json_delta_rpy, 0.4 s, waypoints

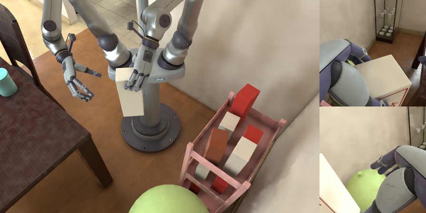R 444 -209 1078, 15 77 -62, 99 -17 3, 106, tips 16 -10 136, 28 112 138, 5 112 138, -17 113 134. L 461 -56 1122, -4 -50 -87, -100 -1 6, 64, tips 17 -10 137, 26 -90 138, 5 -90 138, -15 -90 134. Camera 1072 37 1758, -60 3 -80, 4 100 0

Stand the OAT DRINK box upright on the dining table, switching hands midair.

{"right": {"position": {"x": -1.5, "y": -6.7, "z": -4.2}, "rotation": {"roll": 0.1, "pitch": 1.5, "yaw": 6.5}, "thumb": {"thumb_x": 0.1, "thumb_y": 0.4, "thumb_z": 0.3}, "index": {"index_x": -0.2, "index_y": 0.2, "index_z": 0.6}, "middle": {"middle_x": 0.0, "middle_y": 0.2, "middle_z": 0.2}, "ring": {"ring_x": -0.3, "ring_y": 0.0, "ring_z": 0.0}}, "left": {"position": {"x": -10.2, "y": -60.1, "z": -9.2}, "rotation": {"roll": -0.6, "pitch": 0.1, "yaw": -5.2}, "grip": 0.47, "thumb": {"thumb_x": 0.8, "thumb_y": -21.2, "thumb_z": -2.0}, "index": {"index_x": -0.9, "index_y": 13.0, "index_z": -1.1}, "middle": {"middle_x": 0.0, "middle_y": 8.7, "middle_z": -1.3}, "ring": {"ring_x": -0.1, "ring_y": 3.4, "ring_z": -0.2}}}
